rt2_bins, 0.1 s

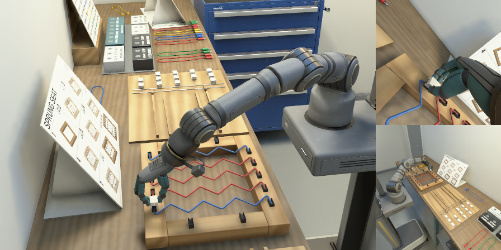R 625 315 67, 1 -3 -100, 100 0 1, 14, tips 13 26 104, 21 52 105, 6 52 105. Base. Camera 636 1123 743, -10 -85 -51, -99 13 -2

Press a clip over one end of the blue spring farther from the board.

0 128 128 127 128 128 128 255 128 128 128 128 128 128 128 128 128 128 128 128
